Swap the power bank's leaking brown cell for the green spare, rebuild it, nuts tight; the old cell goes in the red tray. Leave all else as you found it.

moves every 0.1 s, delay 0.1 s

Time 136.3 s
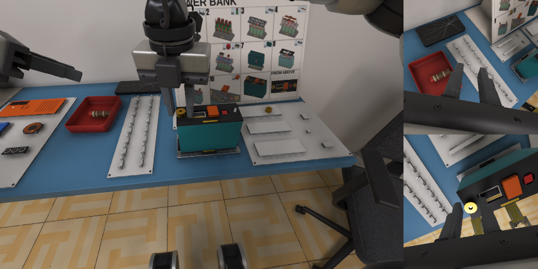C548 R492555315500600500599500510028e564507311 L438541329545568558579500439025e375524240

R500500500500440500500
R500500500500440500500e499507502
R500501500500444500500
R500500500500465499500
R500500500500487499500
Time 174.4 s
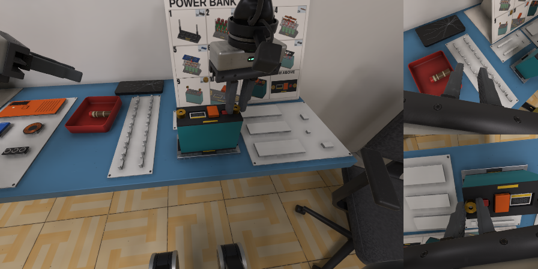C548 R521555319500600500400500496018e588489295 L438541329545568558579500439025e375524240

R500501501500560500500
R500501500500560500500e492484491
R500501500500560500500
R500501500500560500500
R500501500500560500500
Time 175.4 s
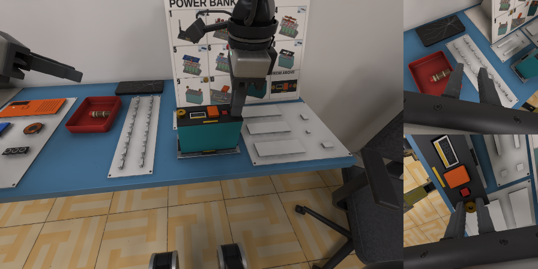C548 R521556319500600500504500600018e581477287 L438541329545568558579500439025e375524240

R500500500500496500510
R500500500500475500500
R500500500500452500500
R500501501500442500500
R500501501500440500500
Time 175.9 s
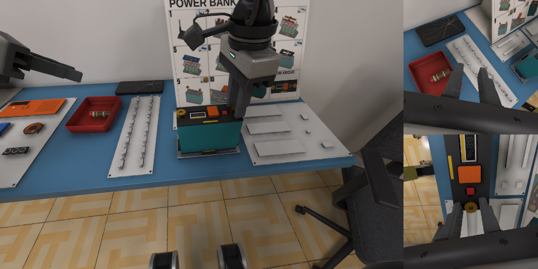C548 R521556319500600500449500586028e584482291 L438541329545568558579500439025e375524240

R500500500500440500500
R500500500500440500500e507514508
R500500500500440500500
R500500500500440500500
R500500500500440500500
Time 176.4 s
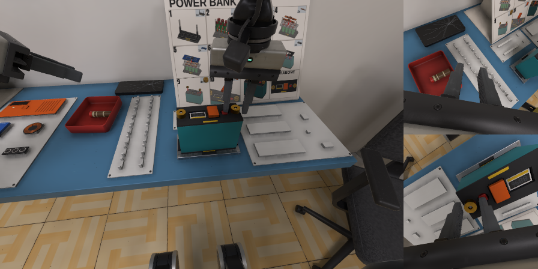C548 R521556319500600500400500493028e588490296 L438541329545568558579500439025e375524240

R500500500500440500500e504512506
R500500500500440500500
R500500500500440500500
R500501500500440500500e503511505
R500501500500440500500
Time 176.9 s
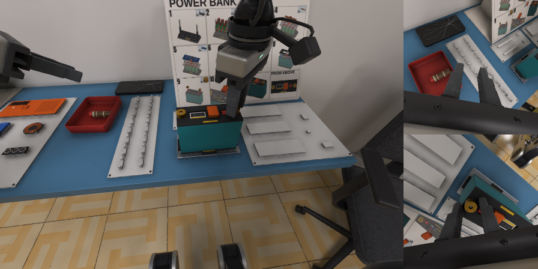C548 R521556319500600500462500407028e590497299 L438541329545568558579500439025e375524240

R500500500500440500500
R500500500500440500500
R500500500500440500500e501509504
R500500500500440500500
R500500500500439500500
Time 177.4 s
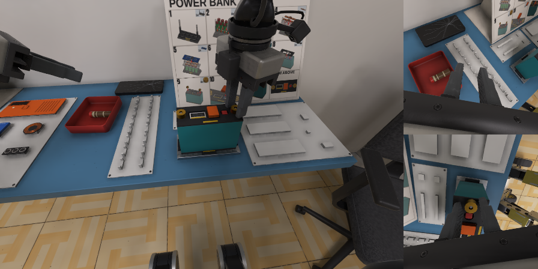C548 R521556319500600500558500418028e591502301 L438541329545568558579500439025e375524240

R500500500500439499500
R500500500500440499500e499507503
R500500500500440500500
R500500500500440500500
R500500500500440500500e499508503
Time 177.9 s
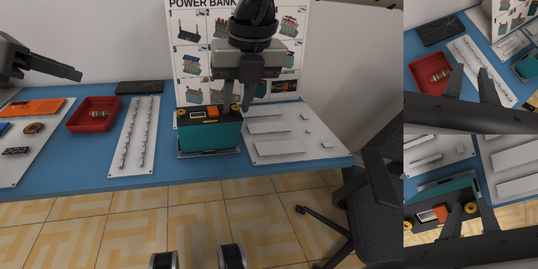C548 R521556319500600500596500527028e591509304 L438541329545568558579500439025e375524240

R500500500500440499500
R500500500500444499500
R500501500500464500500
R500500500
R500500500500498500500
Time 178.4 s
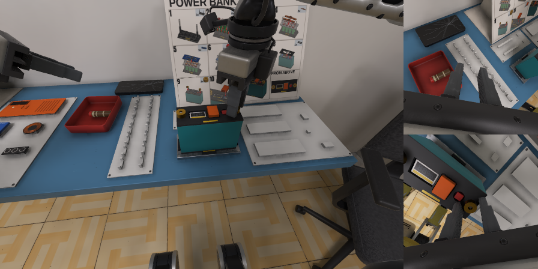C548 R521556319500600500551500586028e591512305 L438541329545568558579500439025e375524240

hold
hold
R500500500500525500472e500493498
R500500500500550500500
R500500500500560500500
R500500500500560500500
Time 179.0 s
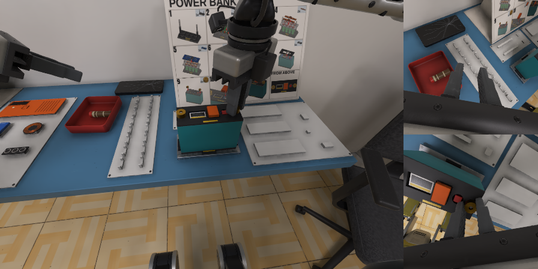C548 R521556319500600500584500554018e591509304 L438541329545568558579500439025e375524240

R500500500500560500500e500489496
R500500500500560500500
R500500500500560500500
R500500500501560500500e500489496
R500500500501561500500
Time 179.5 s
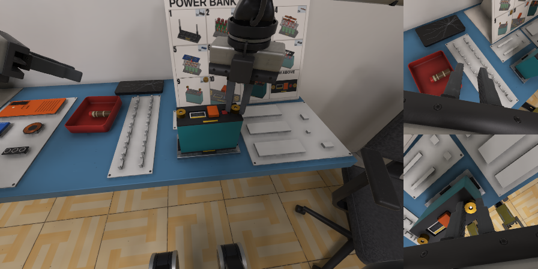C548 R521556319500600500586500449018e591504302 L438541329545568558579500439025e375524240

R500500500501561501500
R499500500500560501500e499489495
R499500500500556501500
R499500500500536500500
hold
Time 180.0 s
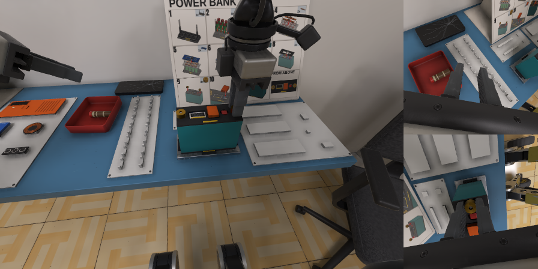C548 R521556319500600500505500400018e590500300 L438541329545568558579500439025e375524240

hold
hold
R500500501500519500500
R500500500501538500500
R500500500501546500500e499489495
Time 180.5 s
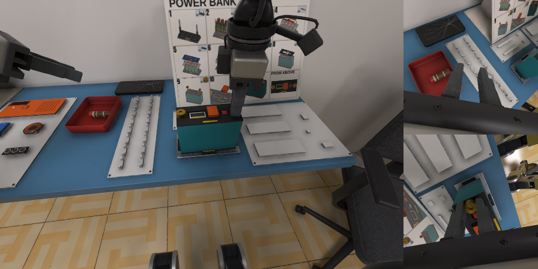C548 R521556319500600500474500403018e590498300 L438541329545568558579500439025e375524240

R500500501500546500500
R500500501500547500500
R500500500501547500500e497488494
R500500500501547500500
R500500500500491500500
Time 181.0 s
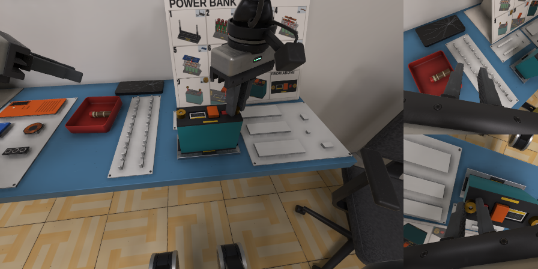C548 R521556319500600500415500448018e589494297 L438541329545568558579500439025e375524240

hold
R500500500499485500500
hold
hold
R500500500500499500522
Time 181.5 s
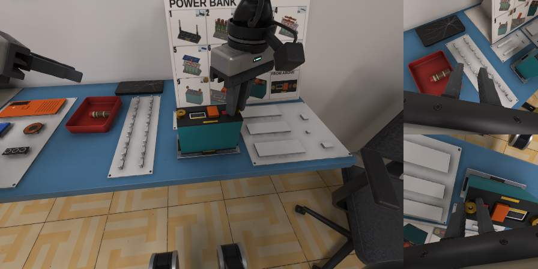C548 R521556319500600500419500442018e589494298 L438541329545568558579500439025e375524240

hold
hold
hold
R500497500
R500487500
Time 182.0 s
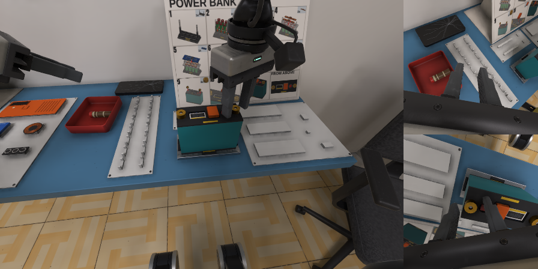C548 R521556319500600499419500441040e589494298 L438541329545568558579500439025e375524240

R502473499
R508459497
R517454494
R532462490
R542474487e533500475
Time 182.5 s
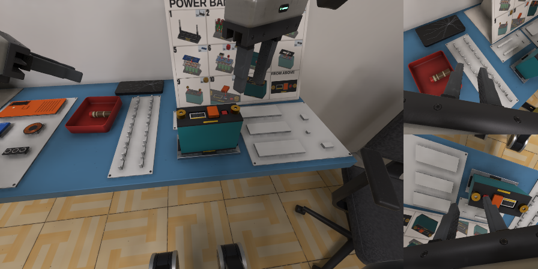C548 R528537316500600500419500441040e596490291 L438541329545568558579500439025e375524240

R537486488
R525493492
R512498496
hold
hold
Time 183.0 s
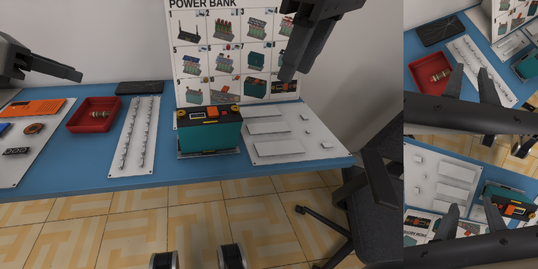C548 R540533313500600500419500441040e605492284 L438541329545568558579500439025e375524240

hold
hold
hold
hold
hold
